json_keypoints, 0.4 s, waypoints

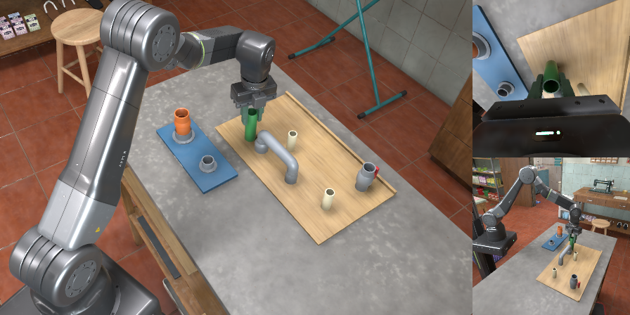R 674 12 91, 0 0 -100, 87 -50 0, 31. Base. Camera -35 -462 958, 51 37 -77, 62 -79 3
{"arm": {"points": [674.1, 12.8, 210.5, 651.3, 25.1, 90.6, 695.7, -0.3, 90.5]}, "base": [0.0, 0.0, 0.000]}

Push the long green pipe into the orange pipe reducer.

{"arm": {"points": [663.3, 25.3, 251.7, 654.1, 29.9, 131.7, 671.5, 19.9, 131.6]}, "base": [-0.2, -0.1, 0.000]}
